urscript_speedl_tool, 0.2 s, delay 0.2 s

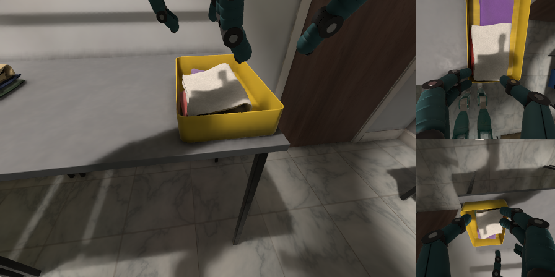R 63 38 180, -8 95 30, -99 -4 -13, 49, tips 0 -34 146, 12 33 147, -12 33 147. L -25 39 338, 12 98 18, 98 -14 11, 49, tips 0 34 145, 12 -32 146, -12 -32 147. Base. Head -8 42. Camera 1039, 0 67 74, 100 0 0

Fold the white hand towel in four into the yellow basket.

speedl(in_tool([0.000, 0.000, 0.000, 0.00, 0.00, 0.00]), a=5) # right
rq_move(155) # right
set_thumb([0.000, 0.000, 0.000]) # right
set_index([0.000, 0.000, 0.000]) # right
set_middle([0.000, 0.000, 0.000]) # right
speedl(in_tool([0.000, 0.000, 0.000, 0.00, 0.00, 0.00]), a=5) # left
rq_move(156) # left
set_thumb([0.000, 0.000, 0.000]) # left
set_index([0.000, 0.000, 0.000]) # left
set_middle([0.000, 0.000, 0.000]) # left
set_base([0.000, 0.000, 0.00])
set_head([0.00, 0.00])
